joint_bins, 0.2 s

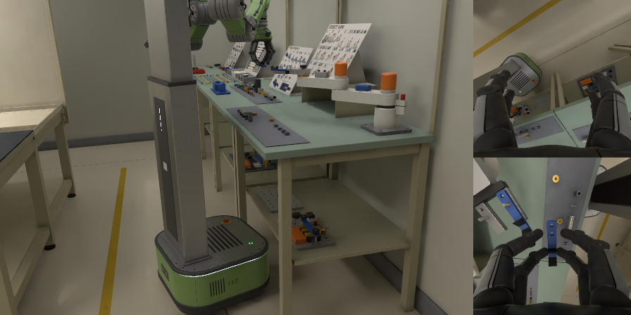R joints -44 -34 83 68 111 158 -17, 326 45 1031, 0 0 -100, -99 12 0, 26, tips 19 -21 146, 18 21 146, -18 14 148, -18 -14 148. L joints 100 -25 63 80 109 161 -125, 21 539 992, 0 0 -100, 68 73 0, 126, tips 18 74 147, 18 -74 147, -18 -74 147, -18 74 147. Torso joints 815. Base. Camera -643 -1604 1196, 42 85 -30, 89 -46 -4

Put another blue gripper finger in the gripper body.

143 142 142 97 133 122 85 54 128 128 128 128 128 128 128 128 128 128 128 128 128 128 128 128 128 128 128 255 128 128 128 128 128 128 128 128 128 128 128 128 128 128 128 128
